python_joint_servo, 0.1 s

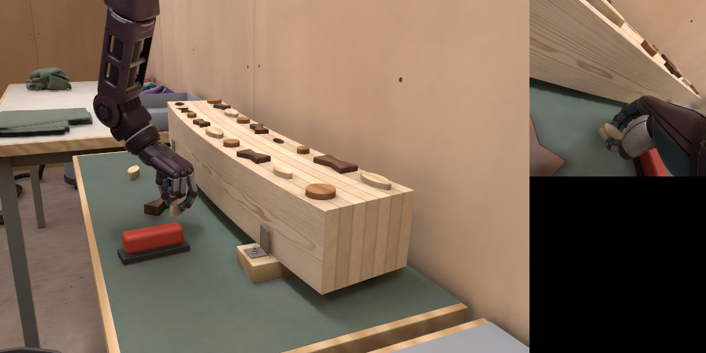R joints 38 79 -116 107 2 -61 160, 198 -460 806, -1 1 -100, 32 -95 -1, 13, tips 13 27 104, 20 52 105, 6 53 105, -8 34 53, -18 33 48. Torso joints 790. Base. Camera -438 -1009 1126, 83 47 -31, 50 -87 1
arm.servo_j([0.668, 1.385, -2.032, 1.862, 0.035, -1.060, 2.799])
arm.gripper.move(0.013)
arm.move_thumb(0.013, 0.027, 0.104)
arm.move_index(0.020, 0.052, 0.105)
arm.move_middle(0.006, 0.053, 0.105)
arm.move_ring(-0.008, 0.034, 0.053)
arm.move_little(-0.018, 0.033, 0.048)
torso.move(0.790)
base.move(0.000, 0.000, 0.000)

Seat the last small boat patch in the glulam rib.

arm.servo_j([0.680, 1.423, -2.021, 1.908, 0.042, -1.072, 2.770])
arm.gripper.move(0.000)
arm.move_thumb(0.016, 0.050, 0.094)
arm.move_index(0.018, 0.040, 0.100)
arm.move_middle(0.005, 0.040, 0.099)
arm.move_ring(-0.008, 0.034, 0.051)
arm.move_little(-0.017, 0.034, 0.046)
